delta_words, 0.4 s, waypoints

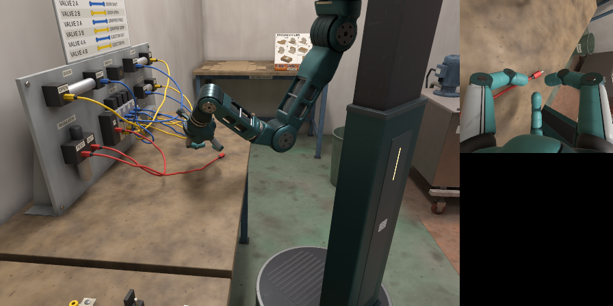R -74 419 1000, 21 73 65, 93 -35 8, 32, tips 0 -24 137, 21 12 136, -21 12 136. Base. Camera 1290, -1 42 91, 100 2 0

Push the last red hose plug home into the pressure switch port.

R right 20 down 24 away 18 tipnear 1 cw 7 tipleft 1 open 1t500500500i500500500m500500500 B500500500
